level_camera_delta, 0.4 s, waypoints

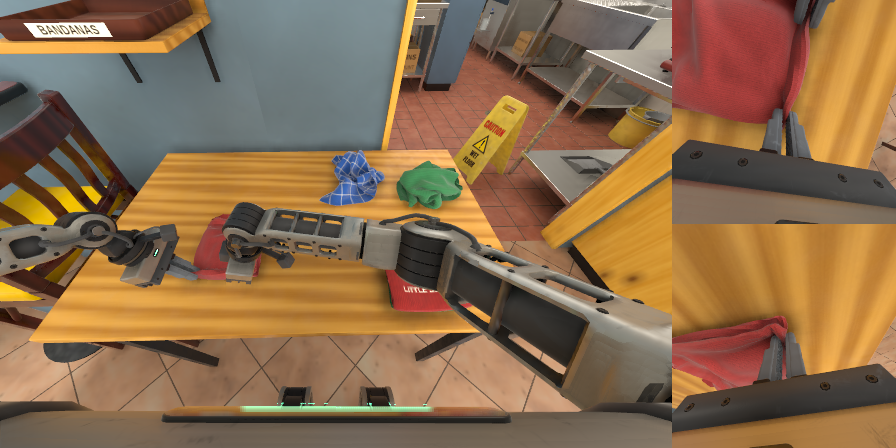R -222 492 244, -35 94 6, 1 7 -100, 7. L -347 496 240, 34 94 8, 4 7 -100, 7. Base. Head 0 52. Camera 516, 0 79 62, 100 0 0

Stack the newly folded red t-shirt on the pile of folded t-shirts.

R500443518492499500499 L499443517492501500499 B500500500
